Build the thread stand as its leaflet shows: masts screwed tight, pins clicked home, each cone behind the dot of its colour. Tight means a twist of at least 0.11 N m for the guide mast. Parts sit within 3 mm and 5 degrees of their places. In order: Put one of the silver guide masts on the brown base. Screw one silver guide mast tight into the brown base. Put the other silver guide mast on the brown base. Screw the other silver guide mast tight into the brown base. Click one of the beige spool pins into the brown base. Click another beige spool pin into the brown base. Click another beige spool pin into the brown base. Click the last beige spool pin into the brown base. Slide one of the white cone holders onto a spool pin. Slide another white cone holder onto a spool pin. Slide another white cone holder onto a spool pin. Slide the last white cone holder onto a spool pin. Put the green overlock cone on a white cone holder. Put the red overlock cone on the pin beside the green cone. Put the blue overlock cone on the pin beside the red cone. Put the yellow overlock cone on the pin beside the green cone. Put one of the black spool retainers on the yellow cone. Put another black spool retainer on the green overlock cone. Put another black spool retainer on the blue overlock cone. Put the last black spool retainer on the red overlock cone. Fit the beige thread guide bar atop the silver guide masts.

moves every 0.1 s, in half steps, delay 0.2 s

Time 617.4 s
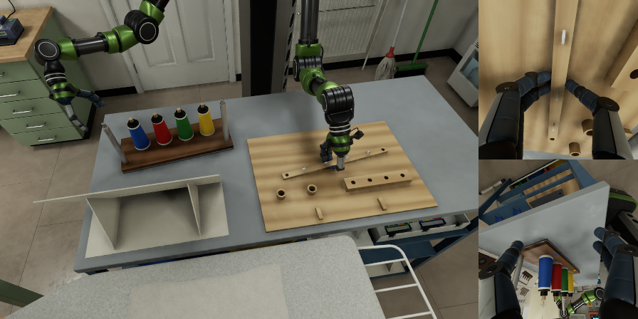C553 R358681441541591494513501599110t500435646i512562647m488563647e401641520 L571699394500600503528503404017t500517644i512483645m488483646e561672491

hold
L501496502
L499494503
L501488502
L501484502
L501480502
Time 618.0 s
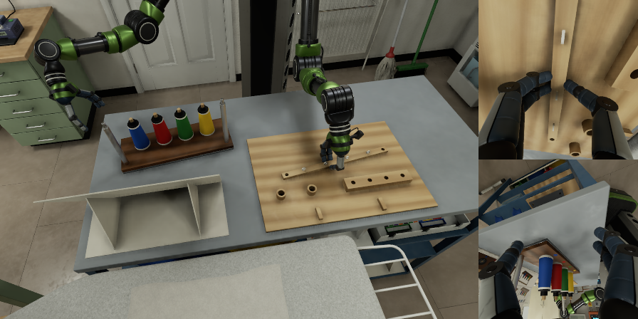C553 R358681441541591494513501599110t500435646i512562647m488563647e401641520 L571698395499600503528503404017t500517644i512483645m488483646e561672491

L500478500
L500478500
L500480500
L500486500
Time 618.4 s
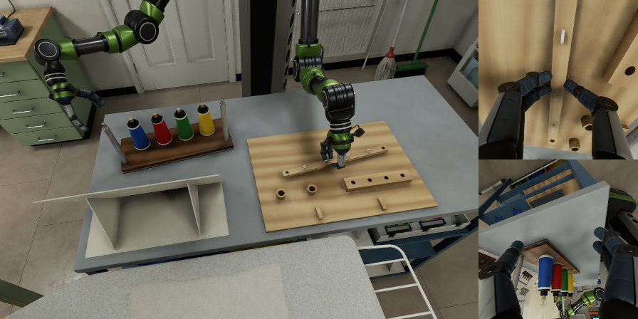C553 R358681441541591494513501599110t500435646i512562647m488563647e401641520 L571695395499600503528503404017t500517644i512483646m488483646e561672490

hold
L501496502
hold
hold
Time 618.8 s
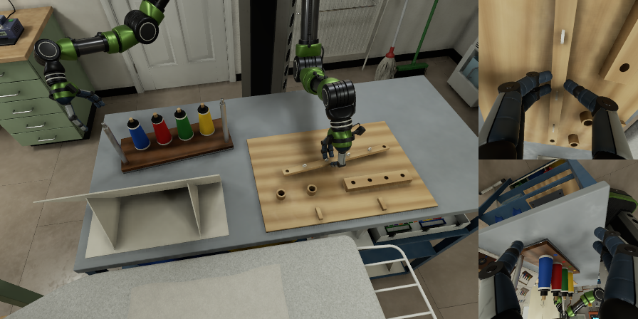C553 R358681441541591494513501599110t500435646i512562647m488563647e401641520 L570694394499600503528503404017t500517644i512483646m488483646e561671489

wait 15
L499490503
L497480503
L497470503
L495466504
L495462504
L493460503
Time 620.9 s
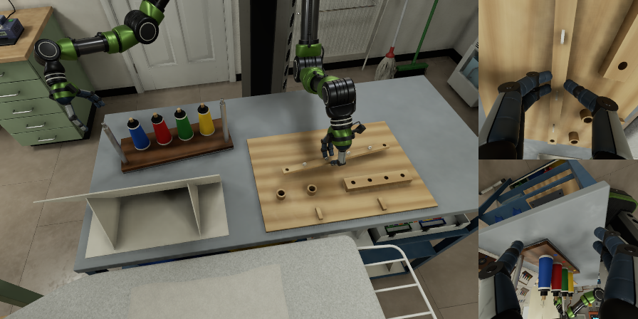C553 R358681441541591494513501599110t500435646i512562647m488563647e401641520 L570691395499600503528503404017t500517644i512483646m488483646e561671488

L490458502499500498500
L487454501
L482452504
L477450504499498498500
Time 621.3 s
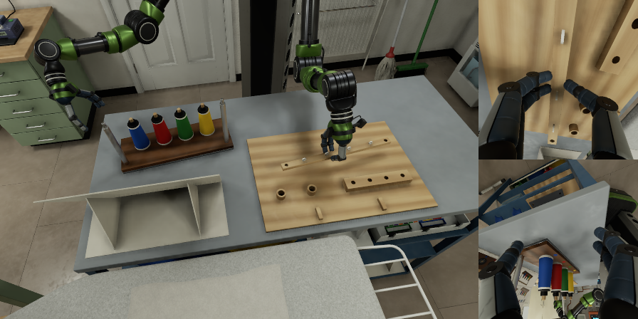C553 R358681441541591494513501599110t500435646i512562647m488563647e401641520 L569685395500600502528502404017t500517644i512483646m488483646e560670486

L474448505
L472448506497498497500t500488496i500511496
L470446507
L466444507
